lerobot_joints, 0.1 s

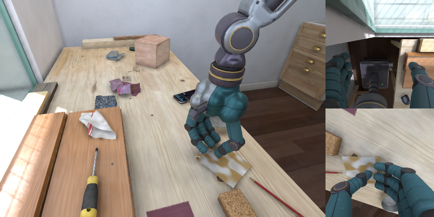R joints -49 -47 -126 120 -87 34 47, 50 -708 39, 0 -1 -100, 46 -89 1, 5, tips 0 -42 232, 37 -6 220, 0 -9 218, -37 -6 220. L joints -35 52 -15 96 -10 42 123, 646 -92 237, 0 0 -100, 0 -100 0, 202, tips 0 120 232, 37 -117 234, 0 -117 234, -37 -117 234. Torso joints 172. Camera 317 -334 480, -22 -79 -58, -97 26 2
{"right_j1.pos": -49.3, "right_j2.pos": -47.0, "right_j3.pos": -125.9, "right_j4.pos": 120.3, "right_j5.pos": -87.1, "right_j6.pos": 34.3, "right_j7.pos": 46.6, "right_grip.pos": 2, "right_thumb_x.pos": 0.0, "right_thumb_y.pos": -42.1, "right_thumb_z.pos": 231.8, "right_index_x.pos": 36.8, "right_index_y.pos": -5.8, "right_index_z.pos": 220.4, "right_middle_x.pos": 0.0, "right_middle_y.pos": -8.8, "right_middle_z.pos": 217.7, "right_ring_x.pos": -36.8, "right_ring_y.pos": -6.2, "right_ring_z.pos": 220.3, "left_j1.pos": -34.7, "left_j2.pos": 51.7, "left_j3.pos": -14.6, "left_j4.pos": 96.4, "left_j5.pos": -10.1, "left_j6.pos": 41.8, "left_j7.pos": 122.6, "left_grip.pos": 100, "left_thumb_x.pos": 0.0, "left_thumb_y.pos": 119.6, "left_thumb_z.pos": 231.8, "left_index_x.pos": 36.8, "left_index_y.pos": -116.9, "left_index_z.pos": 234.5, "left_middle_x.pos": 0.0, "left_middle_y.pos": -116.9, "left_middle_z.pos": 234.5, "left_ring_x.pos": -36.8, "left_ring_y.pos": -116.9, "left_ring_z.pos": 234.5, "t1.pos": 172.4}

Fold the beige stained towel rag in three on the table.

{"right_j1.pos": -49.3, "right_j2.pos": -46.3, "right_j3.pos": -124.0, "right_j4.pos": 118.7, "right_j5.pos": -82.6, "right_j6.pos": 36.2, "right_j7.pos": 43.0, "right_grip.pos": 2, "right_thumb_x.pos": 0.0, "right_thumb_y.pos": -41.6, "right_thumb_z.pos": 231.6, "right_index_x.pos": 36.9, "right_index_y.pos": -5.6, "right_index_z.pos": 220.7, "right_middle_x.pos": 0.0, "right_middle_y.pos": -9.2, "right_middle_z.pos": 217.5, "right_ring_x.pos": -36.9, "right_ring_y.pos": -6.0, "right_ring_z.pos": 220.6, "left_j1.pos": -34.7, "left_j2.pos": 51.7, "left_j3.pos": -14.6, "left_j4.pos": 96.4, "left_j5.pos": -10.1, "left_j6.pos": 41.8, "left_j7.pos": 122.6, "left_grip.pos": 100, "left_thumb_x.pos": 0.0, "left_thumb_y.pos": 119.6, "left_thumb_z.pos": 231.8, "left_index_x.pos": 36.8, "left_index_y.pos": -116.9, "left_index_z.pos": 234.5, "left_middle_x.pos": 0.0, "left_middle_y.pos": -116.9, "left_middle_z.pos": 234.5, "left_ring_x.pos": -36.8, "left_ring_y.pos": -116.9, "left_ring_z.pos": 234.5, "t1.pos": 172.4}
